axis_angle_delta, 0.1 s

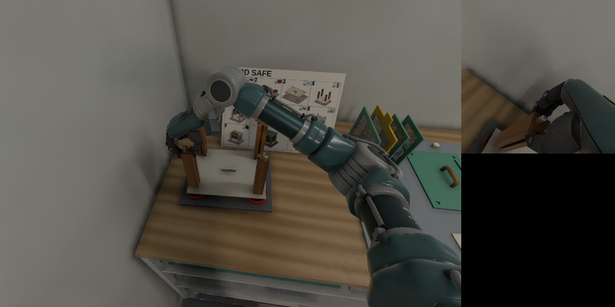R 525 50 216, -2 2 -100, 20 98 2, 18, tips 15 30 124, 22 63 125, 6 63 125, -10 43 56, -22 42 51. Base. Head -8 49. Camera 132 -13 655, 65 -9 -76, -14 -99 0

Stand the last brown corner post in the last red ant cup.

position: -0.1 -0.1 -0.8; gripper: 0.3; thumb: 0.2 2.8 -1.1; index: -0.1 -1.5 -0.5; middle: -0.1 -1.3 -0.6; ring: 0.0 0.0 -0.1; little: 0.0 0.0 0.0
base: 0.0 0.0 0.0
